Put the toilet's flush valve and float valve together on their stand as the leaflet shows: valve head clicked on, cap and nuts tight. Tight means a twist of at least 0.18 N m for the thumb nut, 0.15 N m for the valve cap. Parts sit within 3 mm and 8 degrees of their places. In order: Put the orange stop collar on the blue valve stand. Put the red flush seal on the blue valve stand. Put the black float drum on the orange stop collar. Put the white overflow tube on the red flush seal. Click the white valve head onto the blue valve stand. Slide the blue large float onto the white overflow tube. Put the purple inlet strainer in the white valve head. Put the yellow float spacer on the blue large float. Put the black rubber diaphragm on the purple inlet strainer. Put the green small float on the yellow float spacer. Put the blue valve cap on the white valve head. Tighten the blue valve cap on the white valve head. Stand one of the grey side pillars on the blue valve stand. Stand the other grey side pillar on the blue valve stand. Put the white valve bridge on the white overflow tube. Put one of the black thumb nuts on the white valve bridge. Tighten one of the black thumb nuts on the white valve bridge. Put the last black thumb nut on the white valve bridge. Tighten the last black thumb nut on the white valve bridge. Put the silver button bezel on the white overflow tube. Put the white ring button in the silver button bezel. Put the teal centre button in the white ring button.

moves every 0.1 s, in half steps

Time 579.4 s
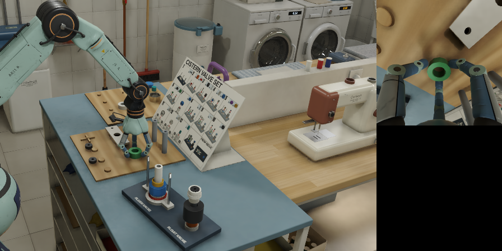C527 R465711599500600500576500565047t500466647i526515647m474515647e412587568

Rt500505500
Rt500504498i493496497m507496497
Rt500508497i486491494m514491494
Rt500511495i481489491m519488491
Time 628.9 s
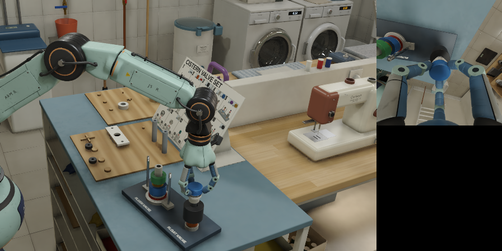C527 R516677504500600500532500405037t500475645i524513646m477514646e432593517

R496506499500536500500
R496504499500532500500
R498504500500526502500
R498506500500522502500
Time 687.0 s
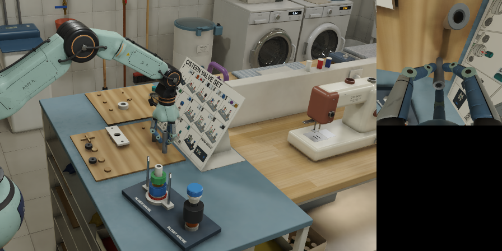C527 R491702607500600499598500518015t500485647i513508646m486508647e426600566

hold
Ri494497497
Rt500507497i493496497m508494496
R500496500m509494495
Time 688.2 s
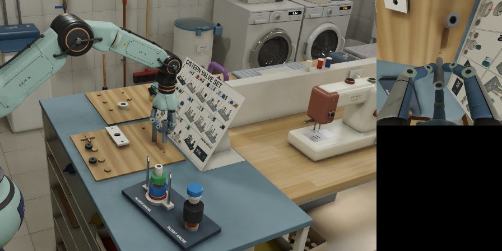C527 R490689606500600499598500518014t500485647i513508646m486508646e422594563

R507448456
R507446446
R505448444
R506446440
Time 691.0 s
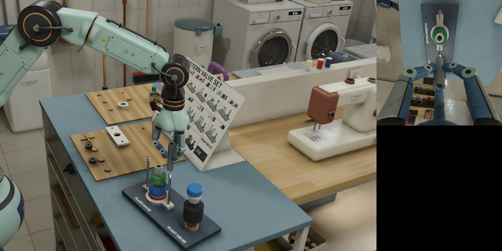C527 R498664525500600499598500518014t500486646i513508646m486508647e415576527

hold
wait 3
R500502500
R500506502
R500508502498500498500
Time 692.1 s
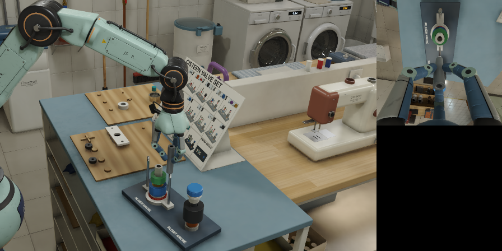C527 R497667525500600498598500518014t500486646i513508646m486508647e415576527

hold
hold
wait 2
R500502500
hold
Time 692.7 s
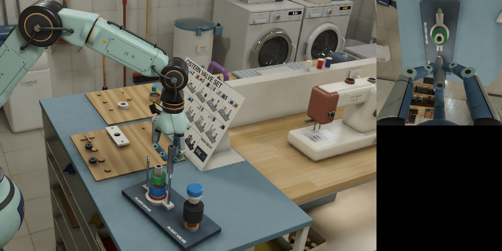C527 R498667525500600498598500518014t500486647i513508646m486508647e415576527

R500504500
R500504500
R502504500
R502504500
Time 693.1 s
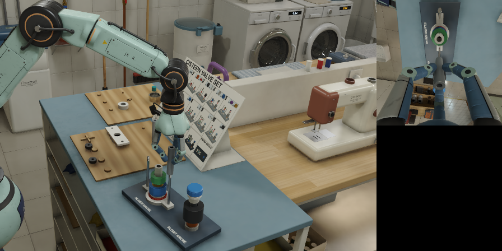C527 R498668525500600498598500518014t500486647i513508646m486508647e416576527

hold
R500502500
R500504498
R500506498
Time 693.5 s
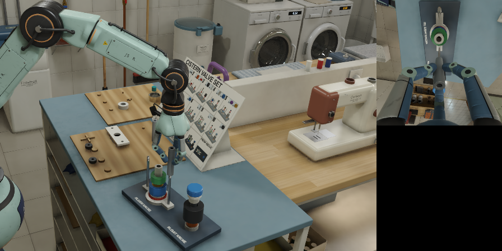C527 R498668525500600498598500518014t500486647i513508646m486508647e416577527

R500506500
R500506500
R500508500
R500510500
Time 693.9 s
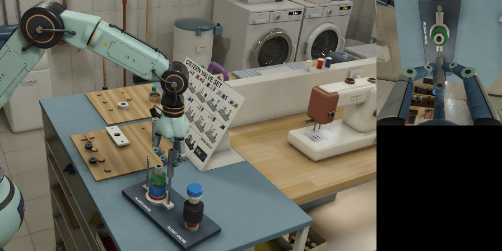C527 R498670525500600498598500518014t500486647i513508646m486508647e416577527

R500510500
R500508500
R500508500
hold
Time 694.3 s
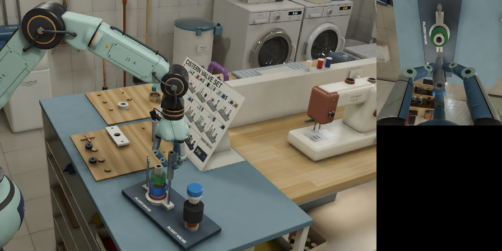C527 R498672525500600498598500518014t500486647i513508646m486508647e417577527

R500502498
hold
R500500500
hold
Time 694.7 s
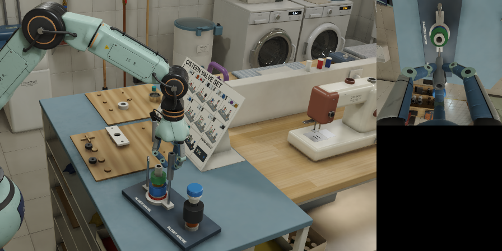C527 R498672525500600498598500518014t500486647i513508646m486508647e417578527

R500502500
R500506500
R498510500502500500500
R498516500
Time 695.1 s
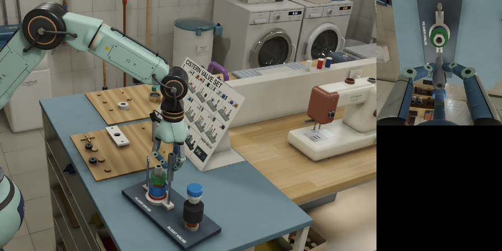C527 R498674525500600499598500518014t500486647i513508646m486508647e417578527

R500522500502500500500
R502528500
R500534498
R498534500
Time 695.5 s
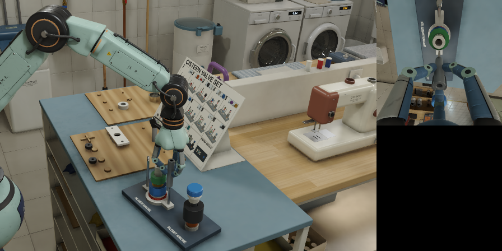C527 R498679525500600500598500518014t500486647i513508646m486508647e419579527

R500534502
R500534502
R502534500
R502536500
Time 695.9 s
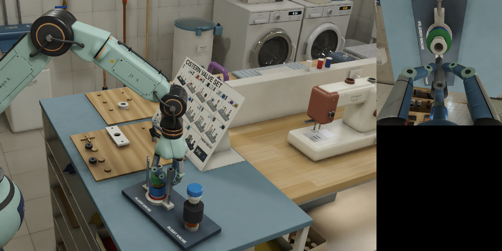C527 R498687525500600499598500518014t500486647i513508646m486508647e422582527

R502536500
R502532500t499507497i493497496
R500524500
R500520500
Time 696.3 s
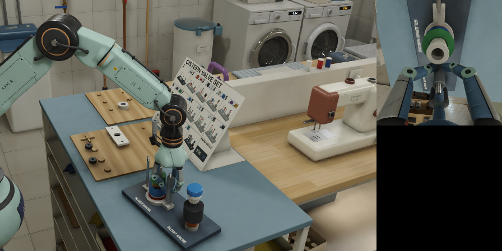C527 R498694525500600499598500518014t500485647i513508646m486508647e425584527

R500516498
R498510500
R498506500t500504498i496498498m505497497
Rt500499500i500499500m500499500
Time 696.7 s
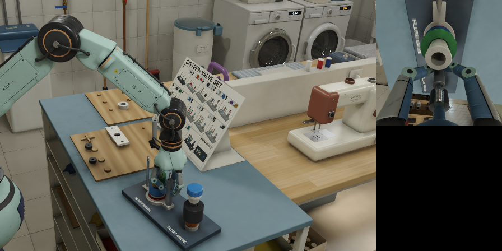C527 R498696525500600499598500518014t500485647i513508646m486508647e426585527

Rt500497500i502501500m498501500
R500502500t500495500i504502500m496502500
Rt500492500i507504500m494503500
Rt500494500i505503500
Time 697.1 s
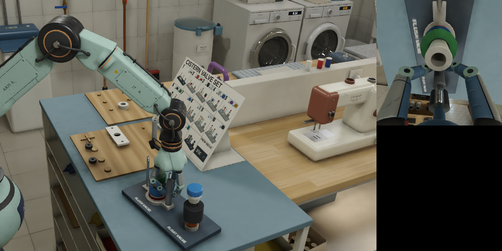C527 R498696525500600499598500518024t500480647i517510646m483510647e426585527

Rt500497500m497502500
hold
hold
hold
R500490500
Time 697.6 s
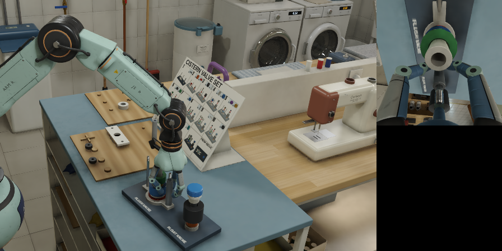C527 R498696525500600499598500518030t500477647i520512646m480512647e426585527

R500478500
R500466500
R498454502
R500438502
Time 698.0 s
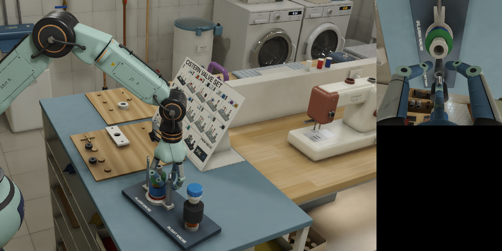C527 R498687525500600499598500518030t500477647i520512646m480512647e423582527

R502424502
R500418510500496502500
R495426527500492502500
R488454559500482500500
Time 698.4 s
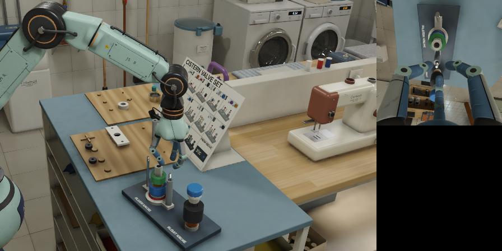C527 R497671530500600499597500523030t500477647i520512646m480512647e417577528

R481486584500472500500t500499500i501500501
R481502596500470500500
R482504600502468500500i501501500m499500500
R481504596502468502500
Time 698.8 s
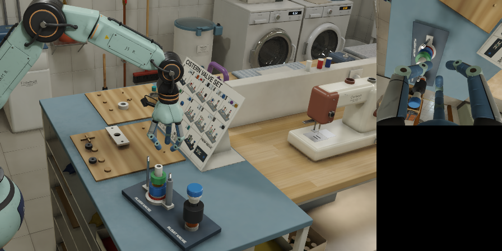C527 R493671551500600499589500545032t500476647i521512647m479512647e414576536

R479502594500470502500t500499500i501501500m499501500
R479500596500470500500
R479502596502468500500m499501500
R479504596502470500500
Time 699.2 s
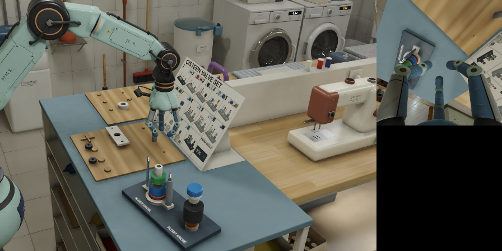C527 R489671572500600499576501565034t500475647i522513647m478513647e413577544

R480506598502470500500t500499500i501500500
R480508602502470500500
R478508602502470500500m499500500
R476512597500470500500
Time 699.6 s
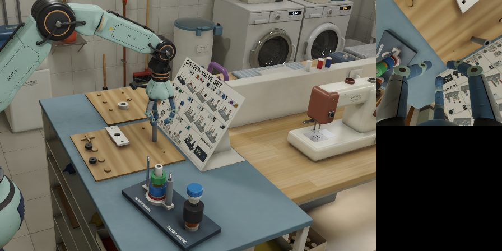C527 R484673594500600499559501580035t500474647i522513647m478513647e413580553

R477516593500472500500t500499500i501501500
R481522594502476500500
R483524595502476500500
R487524587502478500500
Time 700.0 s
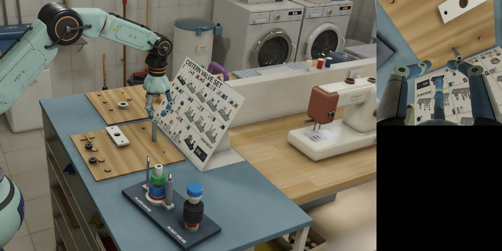C527 R481678614500600499543501590037t500473647i523513647m477513647e415587563

R489524577502480498500
R492528560502486498500
R497532544500490500500
R499530526
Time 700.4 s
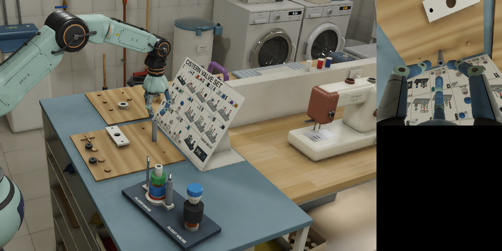C527 R479684626500600499534501594037t500473647i523513647m477513647e417595572

R502528511502498500500
R502520500
R500512498
R500504500
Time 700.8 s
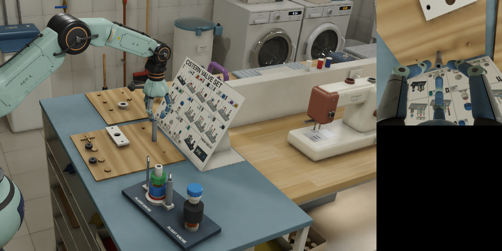C527 R480688627500600500533500594037t500473647i523513647m477513647e418597573

hold
hold
R500502500
R500504498
R498508498
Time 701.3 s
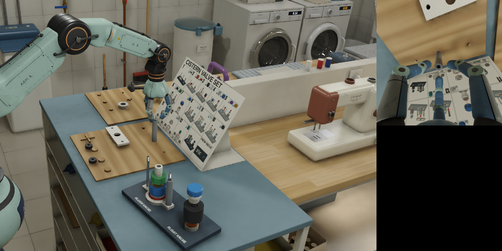C527 R480688627500600500533500594037t500473647i523513647m477513647e418597573

R498512498t500501500i499499500
R500516498
R502520498m502499500
R500524500t500505499i495497498m506497498
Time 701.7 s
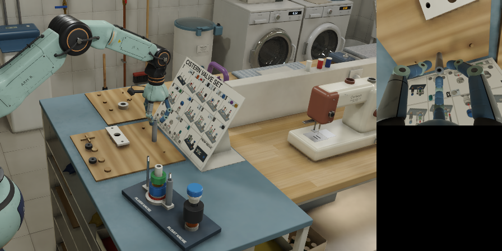C527 R480692626500600500534500594036t500474647i522513647m477513647e419598573

R498528500t500501500i499500500m501500500
R500528500t500504498i495497498m504498498
R500526498t500499500i501501500m499500500
R500520498t500503499i497498499m504498499
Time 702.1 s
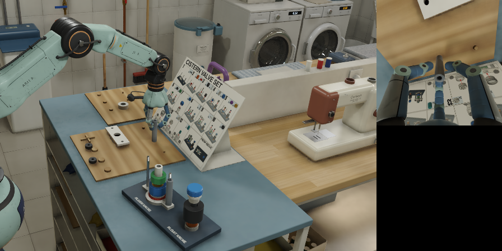C527 R480698626500600500534500594028t500478646i519511645m481511645e420600574

R500518500t500501501i500500501m500500501
R500516502t500501500i497499500m502499500
R500514500t500498501i502501501m498501501
R502508500t500500501i501500501m499500501
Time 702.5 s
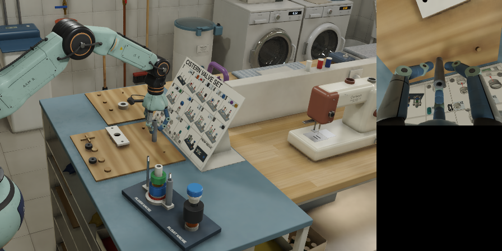C527 R480701626500600500534500594026t500478646i518511646m482510646e421602575

R500506500
Rt500501500
hold
hold
R502500500
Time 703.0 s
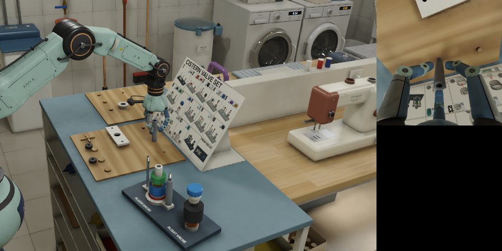C527 R480702626500600500534500594027t500479647i519511647m481511647e421602575

Rt500505500i495497500m505497500
R502500500
Rt500505500i495497500m505497500
Rt500505500i495497500m505497500
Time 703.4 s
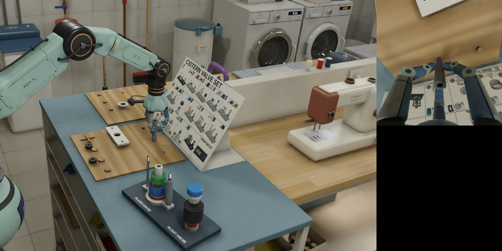C527 R480702627500600500534500594017t500484647i515508647m485508647e421602575

Rt500505500i495497500m505497500
Rt500502499i496498498m504498498
Rt500505497i491496495m509495495
Rt500508495i488494492m512494492
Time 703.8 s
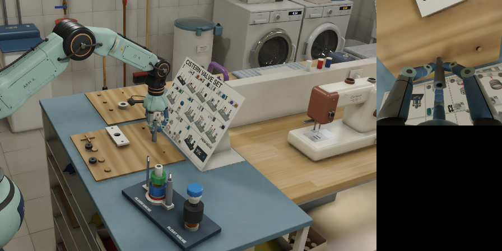C527 R480702626500600500534500594014t500485647i513507647m487507647e421602575

Ri489494494
Rm511494494
hold
hold
R500496500
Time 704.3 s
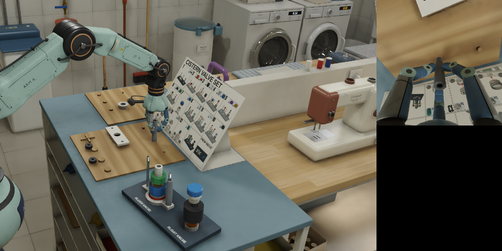C527 R480702626500600500534500594014t500485646i513507647m487507647e421602575

R502490500
R502482500
R500476500
R500470500
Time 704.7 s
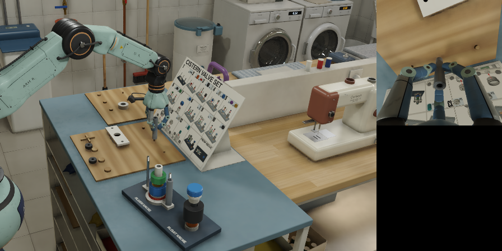C527 R480698627500600500534500594014t500485646i513507647m487507647e420601574

R500464500
R499456494
R501450486
R500450467
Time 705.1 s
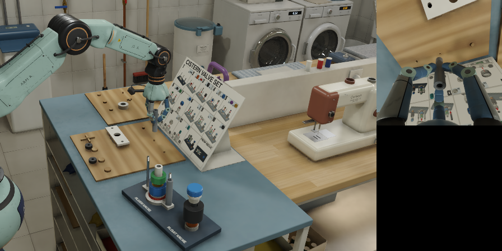C527 R480691626500600500534500594014t500485646i513507647m487507647e418596572

R500450451
R500452441
R500454437
R500460437
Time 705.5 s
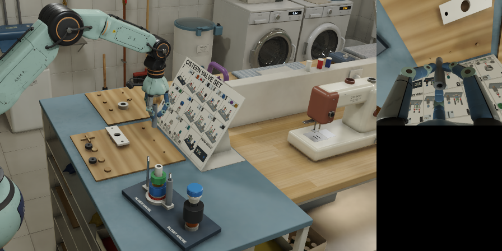C527 R480679613500600500534500594014t500485646i513507647m487507647e415587564

R502460437
R502460439
R502458441
R500458437
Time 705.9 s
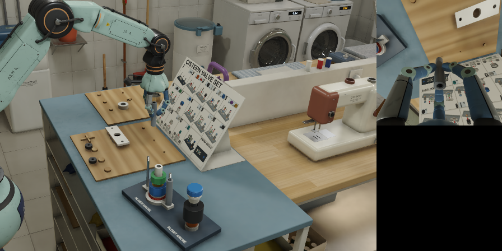C527 R480670599500600500534500594014t500485646i513507647m487507647e411579555

R499462434
R502470431
R502476427
R502484427
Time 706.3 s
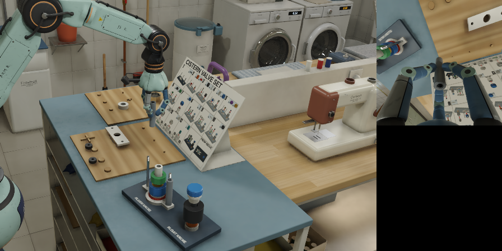C527 R480663584500600500533500594014t500485646i513507647m487507647e406573547

R500490427
R500496427
R501498425
R502498429
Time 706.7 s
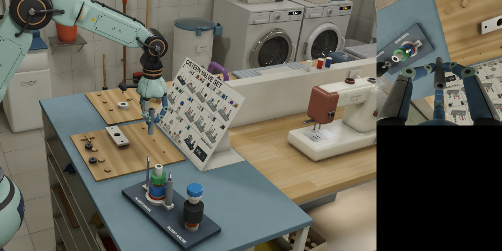C527 R480662568500600500533500594014t500485646i513507647m487507647e403570540

R504496438
R502496441
R498496447
R497500453
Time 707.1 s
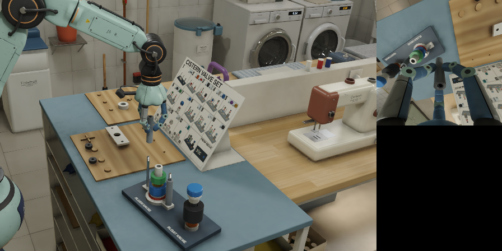C527 R480661555500600500533500594014t500485646i513507647m487507647e401568536

R500502457
R503510466
R501516476498500500500
R501516486
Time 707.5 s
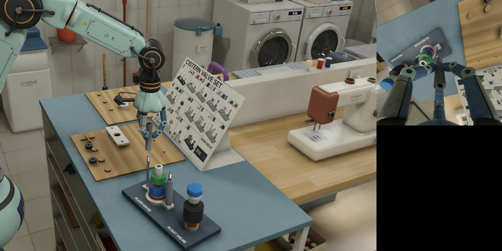C527 R480662547500600500534500594014t500485646i513507647m487507647e401568534

R500516492
R499514496
R500508498
hold
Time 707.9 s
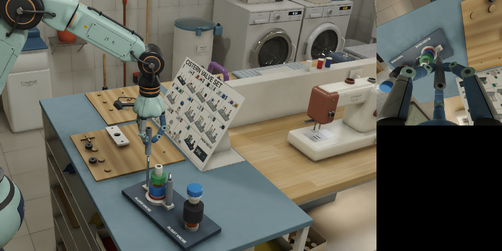C527 R480666546500600500533500594014t500485646i513507647m487507647e401568534

Ri489496494
hold
R500500500
hold
